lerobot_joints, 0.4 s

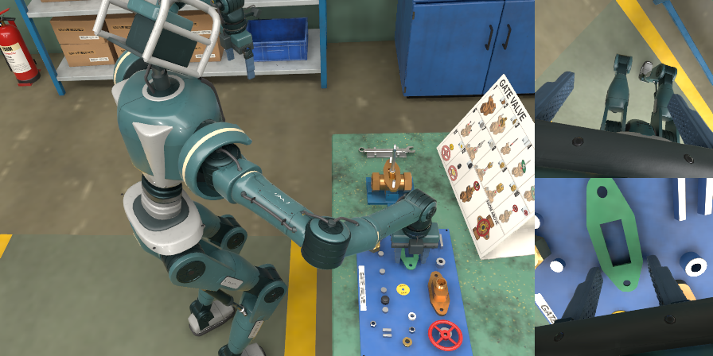R joints 90 81 -111 90 -90 69 -45, 395 -509 18, 0 0 -100, 80 -60 0, 53. L joints 110 48 -78 126 -63 103 -98, 314 161 287, 0 0 -100, 0 -100 0, 110. Torso joints 372. Base. Camera -250 -1054 1196, 31 62 -72, 84 -53 -9
{"right_j1.pos": 90.3, "right_j2.pos": 81.4, "right_j3.pos": -111.0, "right_j4.pos": 90.2, "right_j5.pos": -90.0, "right_j6.pos": 69.4, "right_j7.pos": -44.6, "right_grip.pos": 49, "left_j1.pos": 110.1, "left_j2.pos": 48.0, "left_j3.pos": -78.4, "left_j4.pos": 125.9, "left_j5.pos": -63.0, "left_j6.pos": 102.8, "left_j7.pos": -97.5, "left_grip.pos": 100, "t1.pos": 372.4, "forward.pos": 0.0, "left.pos": 0.0, "turn_left.pos": 0.0}

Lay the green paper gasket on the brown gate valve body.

{"right_j1.pos": 90.5, "right_j2.pos": 81.5, "right_j3.pos": -110.9, "right_j4.pos": 90.4, "right_j5.pos": -90.0, "right_j6.pos": 69.8, "right_j7.pos": -44.6, "right_grip.pos": 32, "left_j1.pos": 110.1, "left_j2.pos": 48.0, "left_j3.pos": -78.4, "left_j4.pos": 125.9, "left_j5.pos": -63.0, "left_j6.pos": 102.8, "left_j7.pos": -97.5, "left_grip.pos": 100, "t1.pos": 372.4, "forward.pos": -0.2, "left.pos": -0.1, "turn_left.pos": 0.0}
